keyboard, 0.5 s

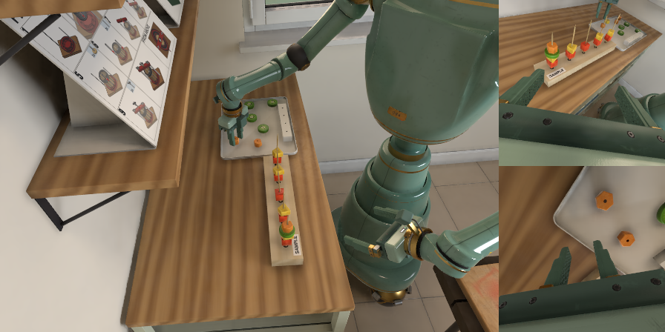R -104 869 977, 0 100 0, 58 0 81, 36. L 232 747 502, -61 45 65, 73 0 68, 110. Camera 1719, -5 72 69, 100 6 0

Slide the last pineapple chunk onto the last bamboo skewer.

R> a14 f12 w56 e27
